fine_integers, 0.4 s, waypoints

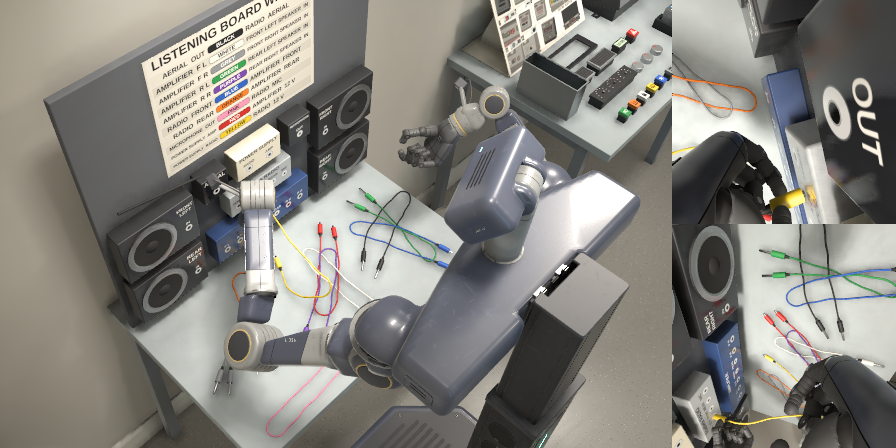R 449 -249 330, 53 85 0, 0 0 -100, 13, tips 17 27 106, 18 66 108, 6 44 74, -10 40 66, -21 39 60. L 625 25 223, 49 -75 -44, 1 -51 86, 0, tips 15 -37 105, 18 -58 108, 6 -45 63, -11 -43 56, -22 -42 51. Base. Camera -272 718 1571, 42 -45 -79, -71 -70 2
44915,-24895,32995,-15260,4319,-4380,1251,1702,2727,10620,1757,6596,10766,608,4361,7409,-999,4010,6638,-2149,3883,5996,62502,2506,22320,20489,3181,5360,4,1479,-3652,10482,1819,-5826,10848,623,-4486,6290,-1052,-4326,5572,-2209,-4168,5080,0,0,0

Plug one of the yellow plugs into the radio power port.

45050,-24895,32928,-15255,4314,-4384,1250,1701,2720,10621,1727,6553,10776,604,4366,7478,-1005,4041,6664,-2110,3917,6029,63204,2557,22614,20460,3113,5458,0,1950,-5251,9565,2224,-3994,9632,625,-4459,6302,-1075,-4358,5553,-2154,-4124,5147,4,0,2
